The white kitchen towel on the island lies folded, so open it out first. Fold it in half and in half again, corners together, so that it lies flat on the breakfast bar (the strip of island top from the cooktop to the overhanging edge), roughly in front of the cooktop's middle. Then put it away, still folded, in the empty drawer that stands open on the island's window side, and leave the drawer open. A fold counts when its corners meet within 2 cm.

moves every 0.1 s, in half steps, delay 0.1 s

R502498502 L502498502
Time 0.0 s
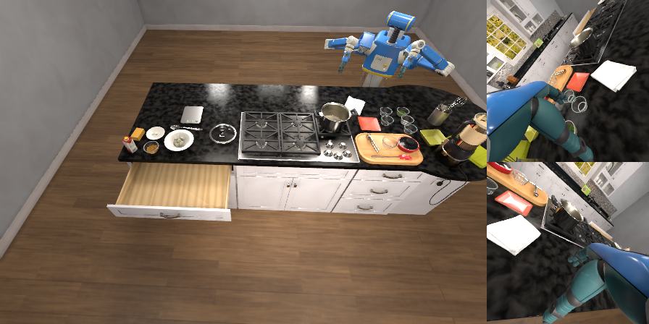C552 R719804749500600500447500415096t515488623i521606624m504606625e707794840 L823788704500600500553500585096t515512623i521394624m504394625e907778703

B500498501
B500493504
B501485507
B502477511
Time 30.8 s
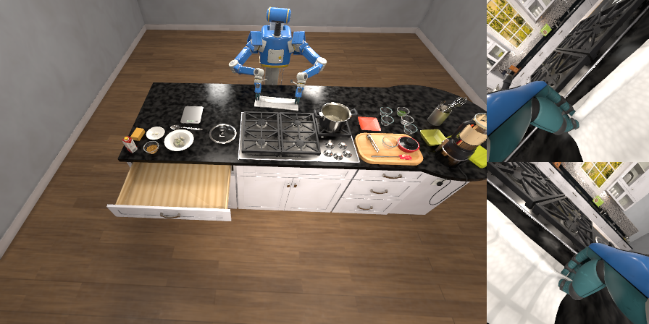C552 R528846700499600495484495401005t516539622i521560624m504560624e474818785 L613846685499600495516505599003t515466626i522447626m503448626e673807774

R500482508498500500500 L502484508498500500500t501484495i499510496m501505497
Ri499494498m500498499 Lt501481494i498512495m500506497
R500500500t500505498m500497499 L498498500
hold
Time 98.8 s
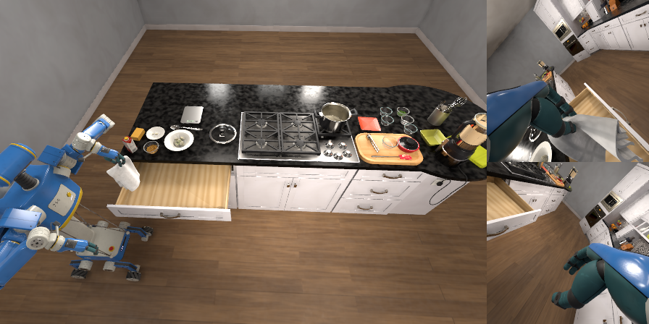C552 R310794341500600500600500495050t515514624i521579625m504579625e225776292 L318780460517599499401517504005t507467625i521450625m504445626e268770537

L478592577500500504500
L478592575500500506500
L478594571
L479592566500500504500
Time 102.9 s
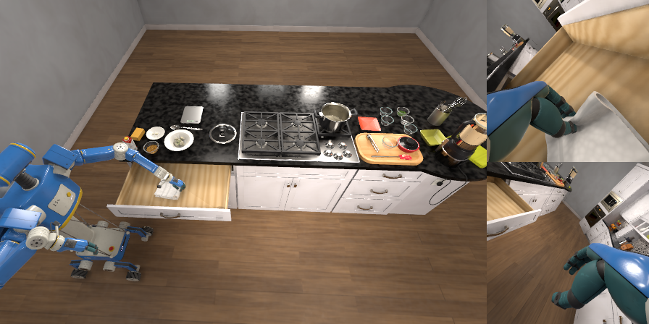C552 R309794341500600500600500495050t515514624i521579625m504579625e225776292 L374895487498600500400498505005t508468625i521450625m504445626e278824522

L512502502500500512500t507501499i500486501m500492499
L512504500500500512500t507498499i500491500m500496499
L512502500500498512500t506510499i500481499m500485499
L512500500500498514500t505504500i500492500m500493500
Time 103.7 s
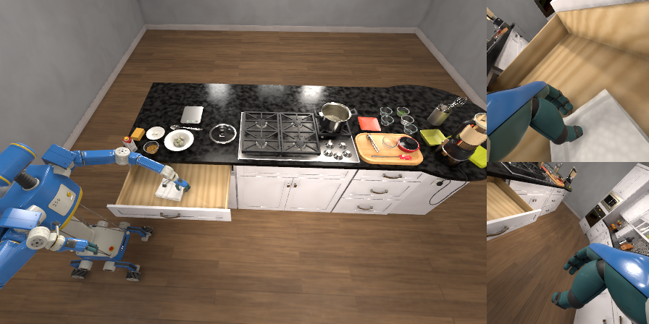C552 R310794341500600500600500495050t515514624i521579625m504579625e225776292 L379895486481598500402481504046t517485624i521424625m504423625e286822511

L474410503t499501500
L464408501t498496501i500498500m500499500e483456556
L450412495498500496500t498495501e473456567
L434416491498500494500t499498501i500497500m500497500
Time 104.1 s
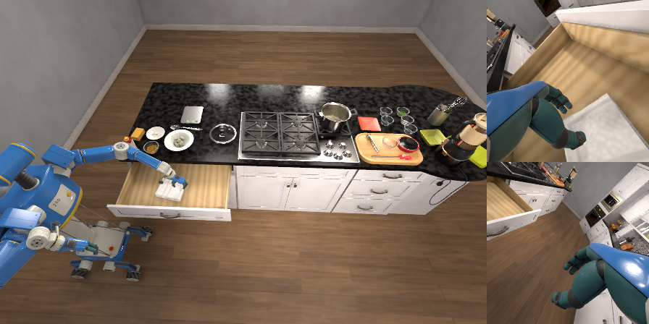C552 R310793341500600500600500495050t515514624i521579625m504579625e225776292 L373879487482598501402482504050t516487624i521423625m504423625e282813523

L418420488498500490500
L410418486500500490500t499502500i500497500m500497500
L406418484500500490500
L406418482498500490500t500503500i500497500m500497500
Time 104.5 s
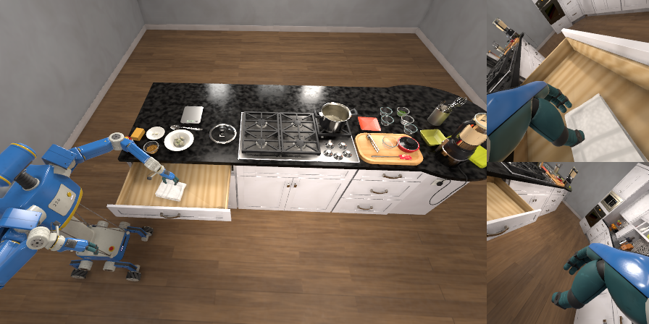C552 R310794341500600500600500495050t515514624i521579625m504579625e225776292 L358864484489599501401489504052t515487624i521420625m504420625e271806537

L408420482498500490500t500502500
L406420484498500490500t500503500i500497500m500497500
L406420484500500490500e453448539
L412424486500500492500
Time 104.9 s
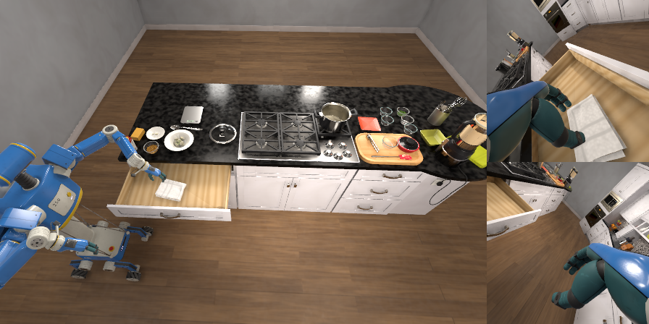C552 R310794341500600500600500495050t515514624i521579625m504579625e225776292 L341849481497600500400497504058t515490624i521417625m504416625e261797547

L442448489500500496500
L474476495
hold
hold
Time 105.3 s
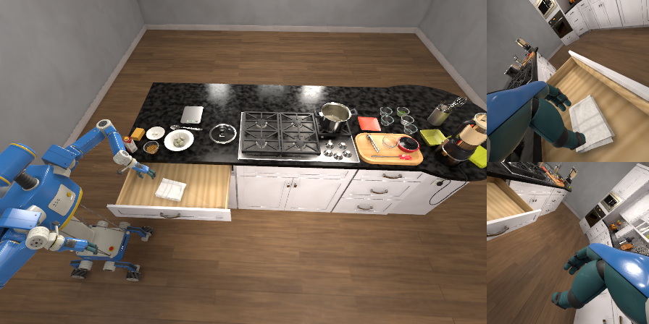C552 R309793341500600500600500495050t515514624i521579625m504579625e226776292 L331841479500600500400500504060t515491624i521416625m504416625e258793549

hold
hold
hold
L498496498
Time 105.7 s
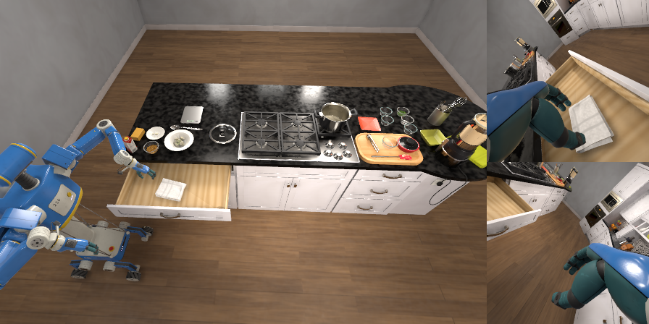C552 R310794341500600500600500495050t515514624i521579625m504579625e225776293 L331841479499600500400499504060t515491624i521416625m504416625e258793549

hold
hold
hold
hold
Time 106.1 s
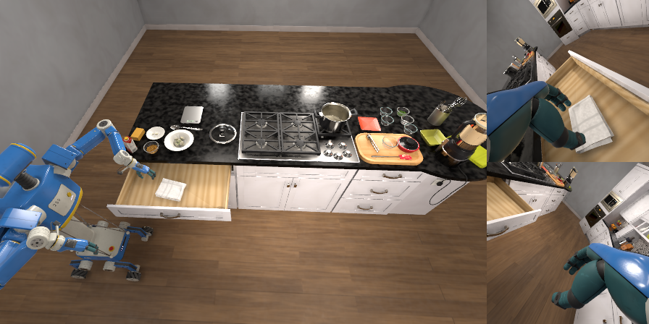C552 R310794341500600500600500495050t515514624i521579625m504579625e225776292 L331841479499600500400499504060t515491624i521416625m504416625e258793549

R496494500e502496500 L498494500e500498500
R498484500e502484500 L498484500e500488500
R498468500e502470500 L498468502e500472500
R498452500e504458500 L498454502e500458500
R496440502e506454500 L498442502e500450500
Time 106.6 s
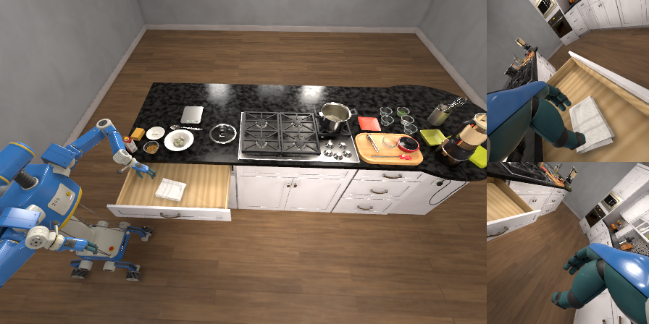C552 R310790341500600500600500495050t515514624i521579625m504579625e225771292 L331837479499600500400499504060t515491624i521416625m504416625e258788549

R496434502e510452502 L498434500e502446500
R498442500e508454502 L498440500e500450500
R498454500e504458500 L498452500e500456500
R498456500e502456500 L498456500e500456500
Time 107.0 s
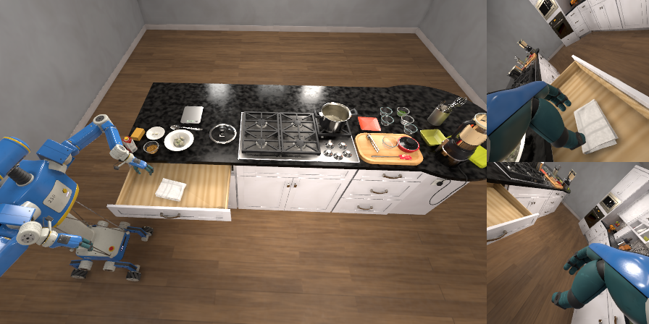C552 R310779341500600500600500495050t515514624i521579625m504579625e226762293 L331825479500600500400500504060t515491624i521416625m504416625e258778549

R498452502e502456500 L498452500e500454500
R496454502e502460500 L498456500e500460500
R496458502e502462500 L496458500e500462500
R496460500e502462500 L498460500e500464500
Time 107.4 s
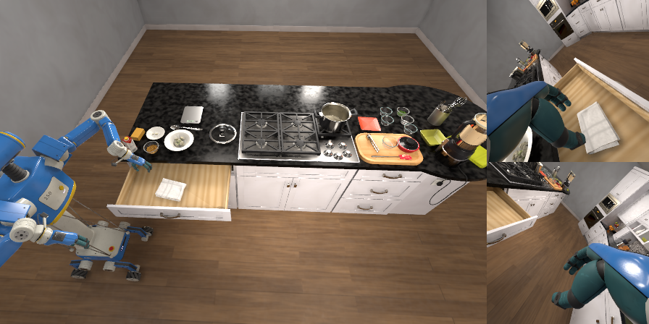C552 R310770341500600500600500495050t515514624i521579625m504579625e226753293 L331817479500600500400500504060t515491624i521416625m504416625e258770549

R498460500e502460500 L498460500e500460500
R498468500e498460498 L498468502e500464500
R498482500e498474498 Le498478498
Re498492498
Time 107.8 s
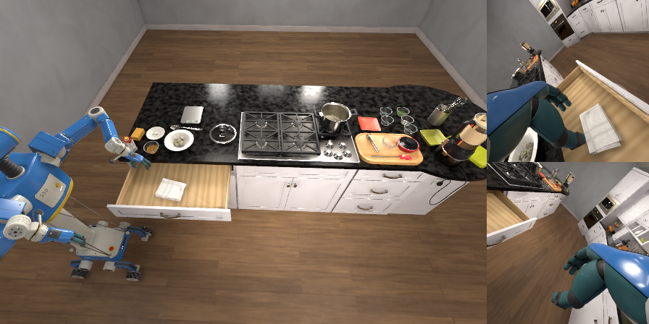C552 R310764341500600500600500495050t515514624i521579625m504579625e225746292 L331811479499600500400499504060t515491624i521416625m504416625e258763549

L498498500
L500494500500500498500
hold
hold
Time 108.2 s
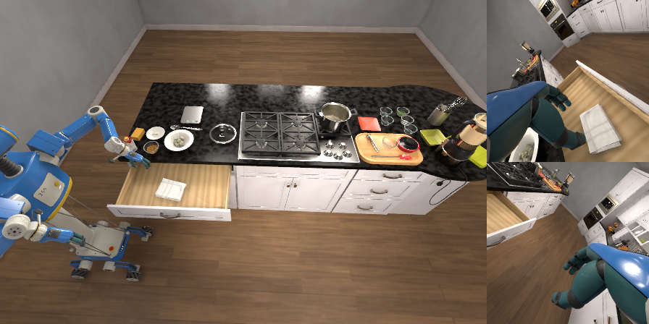C552 R310764341500600500600500495050t515514624i521579625m504579625e225746292 L332811478500600500400500504060t515491624i521416625m504416625e258763549

L486538506500504500500
L478582510500508502500
L470612515500510502500
L472608515500510500500
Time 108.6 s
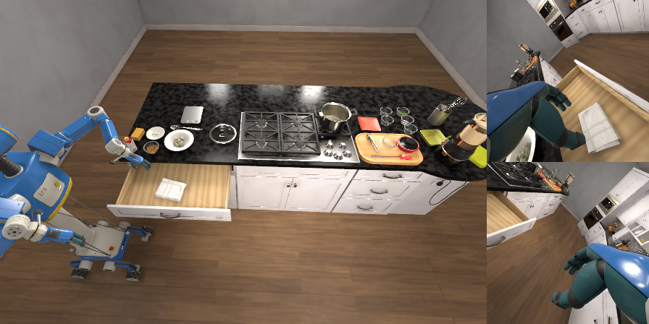C552 R310764341500600500600500495050t515514624i521579625m504579625e225746292 L329821480499600500400499508060t515491624i521416625m504416625e255768550

R498496502 L472608515500510502500
L474608513500510502500e484536506
L474606513500510502500
L472608513500510500500
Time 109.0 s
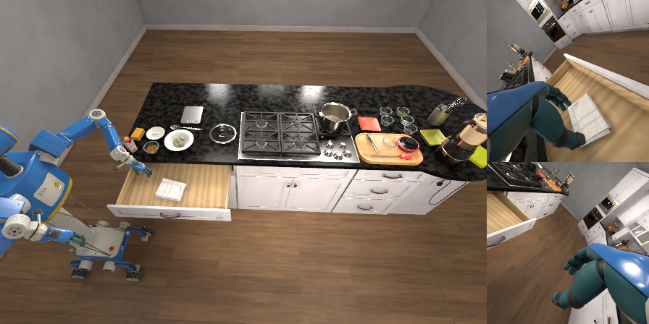C552 R310764341500600500600500495050t515514624i521579625m504579625e226746292 L324842482498600500401498515060t515491624i521416625m504416625e251775552

L472608513500510500500
L472608513500510500500
L472606515500508502500
L472606515500508502500
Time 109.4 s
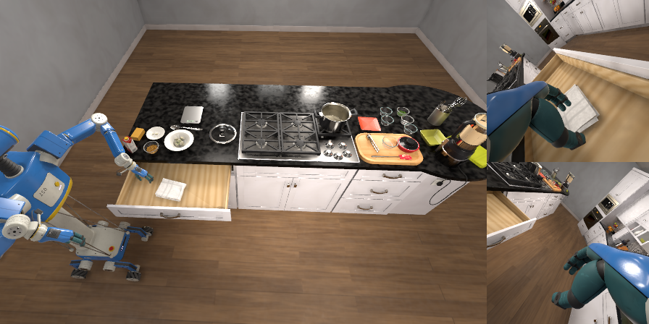C552 R310764341500600500600500495050t515514624i521579625m504579625e226746292 L319864485498600501402497521060t515491624i521416625m504416625e248785551

L476600511500508500500
L482592508500508500500
L488580504e498542484
L494566504
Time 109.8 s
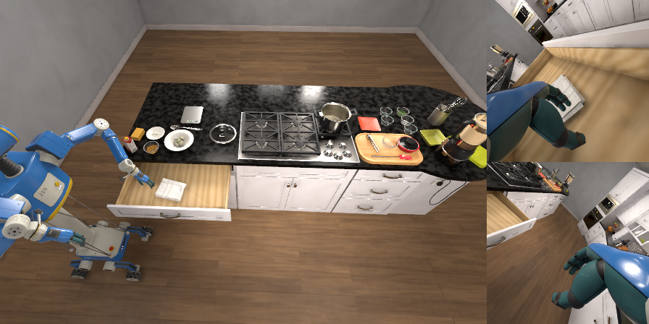C552 R310764341500600500600500495050t515514624i521579625m504579625e226746292 L315884487496600501404496526060t515491624i521416625m504416625e246795549

L496558502
L498552500
L504532498
L510510494
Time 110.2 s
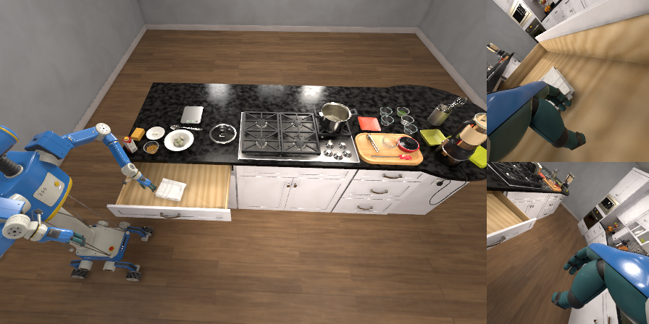C552 R310764341500600500600500495050t515514624i521579625m504579625e225746292 L315895487496600501404496526060t515491624i521416625m504416625e246802546

L514498494
L516496494
L516496494
L514496494
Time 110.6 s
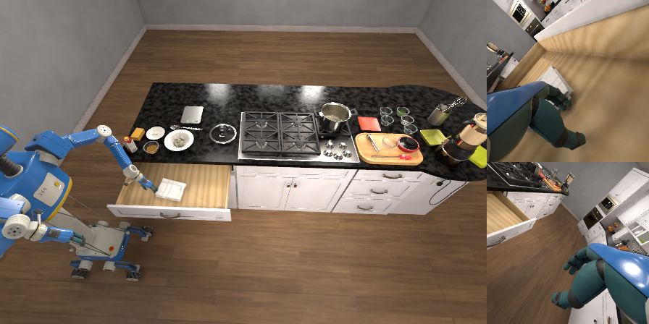C552 R310764341500600500600500495050t515514624i521579625m504579625e225746292 L318896486497600501404496526060t515491624i521416625m504416625e248803544

hold
L500496500
L484488504
L474476507
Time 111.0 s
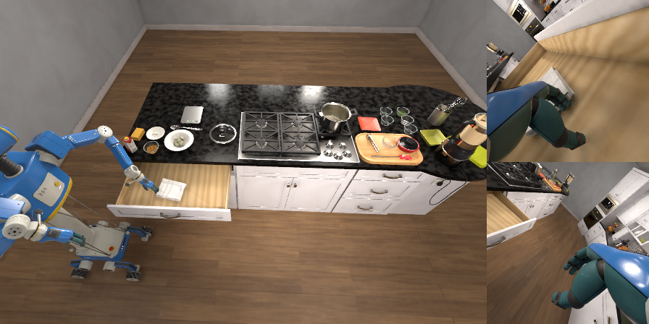C552 R310764341500600500600500495050t515514624i521579625m504579625e225746292 L319896485497600501404496526060t515491624i521416625m504416625e248802544

L476454507
L490432502
L506418498500498500500
L520412490500494500500e518452512
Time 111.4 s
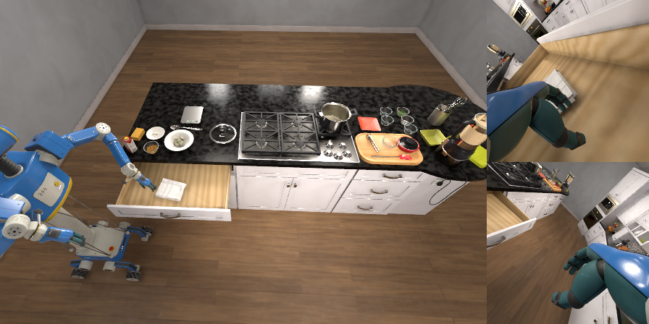C552 R310763341500600500600500495050t515514624i521579625m504579625e225746292 L316886486497600501404497526060t515491624i521416625m504416625e247796549

L536408481500488498500e530460501
L547406473500484498500
L553406471500482498500
L555406469498480498500
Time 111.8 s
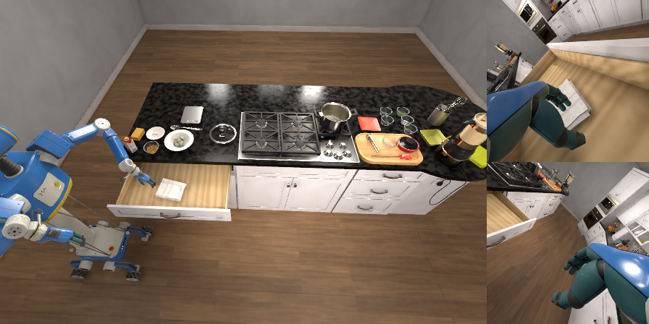C552 R310764341500600500600500495050t515514624i521579625m504579625e226746292 L324869482498600501402498518060t515491624i521416625m504416625e253789548

L555406469498480496500
L551412471500482496500
L534440481500488498500
hold
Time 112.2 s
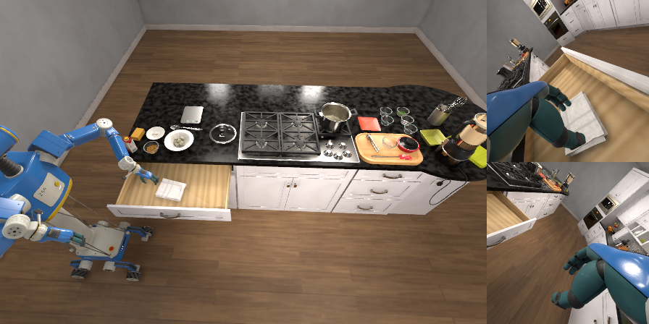C552 R310764341500600500600500495050t515514624i521579625m504579625e226746292 L334852476500600500400500506060t515491624i521416625m504416625e260787544

hold
hold
hold
L498498500
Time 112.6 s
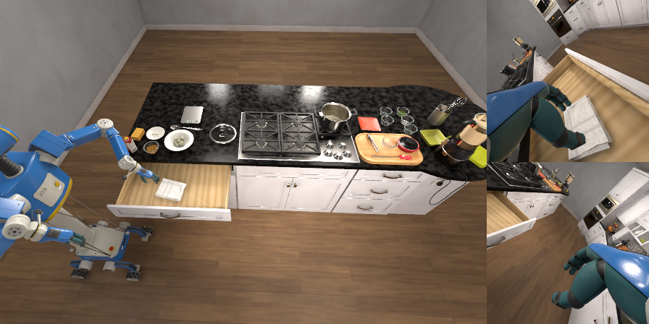C552 R310764341500600500600500495050t515514624i521579625m504579625e226746292 L335851476500600500400500504060t515491624i521416625m504416625e261787544

L498498488506494500500
L495498468512486502500
L493498448518478504500e557524445
L493498442522474504500
